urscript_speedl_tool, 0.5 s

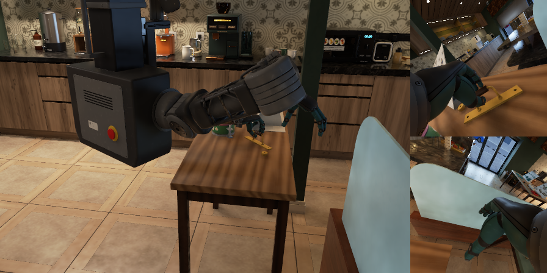R 315 385 1033, 5 99 14, 90 1 -43, 96, tips 15 -12 123, 21 106 124, 4 106 125, -13 107 122. L 256 602 1528, 41 88 25, -75 48 -46, 23, tips 15 -27 124, 24 -66 125, 6 -65 125, -10 -40 66. Base. Camera 1438, 0 38 93, 100 0 0

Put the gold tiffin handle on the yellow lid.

speedl(in_tool([0.000, 0.000, 0.000, 0.00, 0.00, 0.00]), a=5) # right
rq_move(0) # right
set_thumb([0.000, 0.000, 0.000]) # right
set_index([0.000, 0.000, 0.000]) # right
set_middle([0.000, 0.000, 0.000]) # right
set_ring([0.000, 0.000, 0.000]) # right
speedl(in_tool([0.000, 0.000, 0.000, 0.00, 0.00, 0.00]), a=5) # left
rq_move(255) # left
set_thumb([0.002, -0.017, -0.005]) # left
set_index([-0.002, 0.015, -0.003]) # left
set_middle([0.000, 0.013, -0.005]) # left
set_ring([0.000, 0.000, 0.000]) # left
set_base([0.000, 0.000, 0.000])
